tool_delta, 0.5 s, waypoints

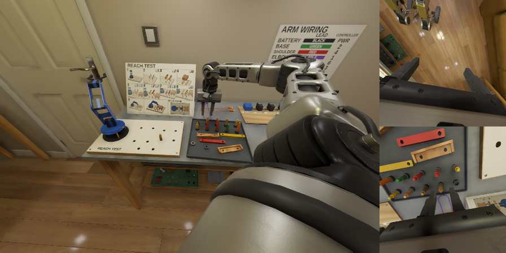R 90 366 551, 0 100 0, -100 0 5, 32. L -364 111 -199, 0 100 0, -67 0 -75, 110. Base. Head -48 40. Camera 454, 0 64 77, 100 0 0

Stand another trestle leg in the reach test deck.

R494491511500500500500 L500500500
